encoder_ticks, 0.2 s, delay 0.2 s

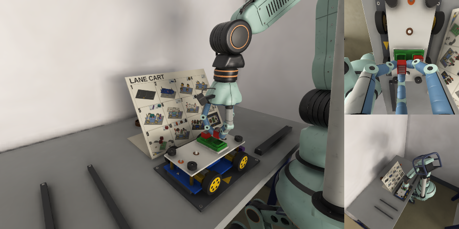R joints -60 -6 127 -12 54 98, 159 273 132, 0 -1 -100, 86 -51 1, 19, tips 0 -17 146, 16 9 146, -15 8 146. Torso joints 165. Base. Camera -94 667 360, 71 -60 -37, -64 -76 0
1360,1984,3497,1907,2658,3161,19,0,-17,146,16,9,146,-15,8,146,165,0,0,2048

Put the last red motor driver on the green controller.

1365,1986,3516,1911,2618,3152,4,0,-7,141,4,-1,139,-5,2,141,165,0,0,2048
